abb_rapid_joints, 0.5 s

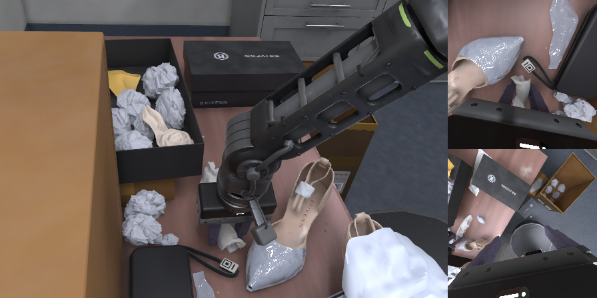R joints -39 27 -5 87 -15 78 39, 462 22 376, 0 0 -100, 0 -100 0, 110. L joints 61 41 17 95 -22 33 99, 419 507 15, 14 -15 -98, 72 69 0, 33. Torso joints 506. Camera 220 899 600, 37 -65 -66, -82 -57 10
T_ROB_R: MoveAbsJ [-39.3,27.3,-4.6,86.6,-14.5,78.3,39.4], vmax, fine, tool0;
T_ROB_R: g_MoveTo 110.0;
T_ROB_L: MoveAbsJ [61.4,40.6,16.5,95.2,-21.7,32.9,99.5], vmax, fine, tool0;
T_ROB_L: g_MoveTo 32.9;
Set_torso [506.0];

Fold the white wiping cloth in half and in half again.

T_ROB_L: MoveAbsJ [61.3,40.7,16.5,95.1,-21.6,33.1,99.5], vmax, fine, tool0;
T_ROB_L: g_MoveTo 0.4;
